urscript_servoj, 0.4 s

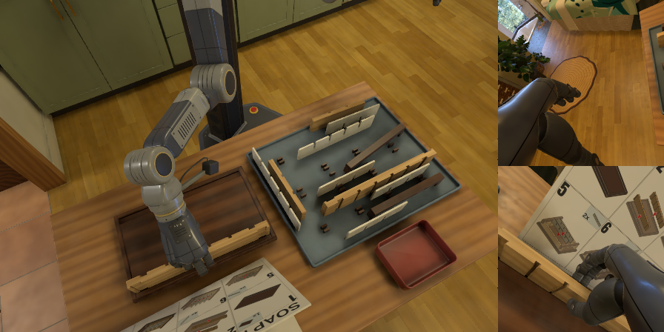R joints 54 40 21 64 11 -73 -44, 382 -680 73, 0 -3 -100, 87 -50 2, 25, tips 16 27 124, 24 67 126, 7 66 125, -10 40 66, -21 39 59. L joints -12 41 -4 110 -8 -115 10, 493 113 266, 0 0 -100, -100 0 0, 96, tips 15 12 123, 21 -106 124, 4 -106 125, -13 -107 122, -28 -104 102. Torso joints 670. Base. Camera 603 -761 759, -32 40 -86, 83 55 -5
servoj([0.9386, 0.7037, 0.3655, 1.1129, 0.2004, -1.2740, -0.7755]) # right
rq_move(188) # right
set_thumb([0.016, 0.027, 0.124]) # right
set_index([0.024, 0.067, 0.126]) # right
set_middle([0.007, 0.066, 0.125]) # right
set_ring([-0.010, 0.040, 0.066]) # right
set_little([-0.021, 0.039, 0.059]) # right
servoj([-0.2137, 0.7165, -0.0631, 1.9270, -0.1360, -2.0130, 0.1763]) # left
rq_move(0) # left
set_thumb([0.015, 0.012, 0.123]) # left
set_index([0.021, -0.106, 0.124]) # left
set_middle([0.004, -0.106, 0.125]) # left
set_ring([-0.013, -0.107, 0.122]) # left
set_little([-0.028, -0.104, 0.102]) # left
set_torso([0.670])
set_base([0.000, 0.000, 0.0000])

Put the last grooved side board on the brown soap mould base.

servoj([0.9113, 0.7265, 0.3516, 1.2060, 0.1759, -1.3721, -0.7127]) # right
set_index([0.024, 0.066, 0.126]) # right
